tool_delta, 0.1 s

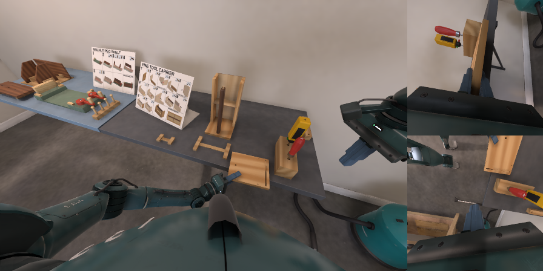R 342 285 196, 0 100 0, -8 0 100, 0. L 151 585 320, 88 0 48, 0 100 0, 15. Base. Head 6 46. Camera 593, 0 72 70, 100 0 0

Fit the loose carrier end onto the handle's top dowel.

R500500500500500500501 L501490501500500501485 B500500500 E500500
